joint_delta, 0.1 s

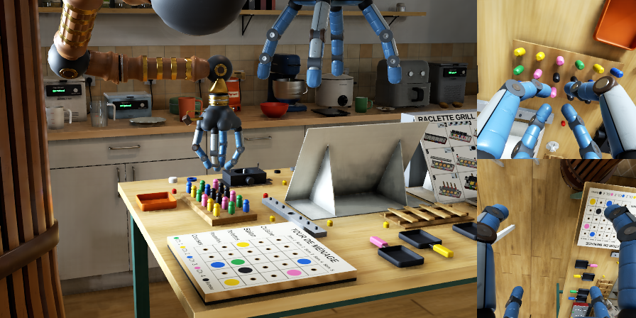R joints 11 68 -68 104 72 -115 -6, 581 92 477, 0 0 -100, 0 100 0, 195, tips 0 -110 179, 109 0 179, 0 109 179, -109 0 179. L joints -34 -52 72 110 49 -89 -21, 161 697 147, 0 -1 -100, -99 -15 0, 37, tips 0 31 178, 26 0 177, 0 -26 177, -26 0 177. Torso joints 650. Camera 748 -871 551, -31 92 -23, 95 32 0

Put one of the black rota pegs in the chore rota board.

L499502479484487524413485t500494499i495500498m500505498r505500498
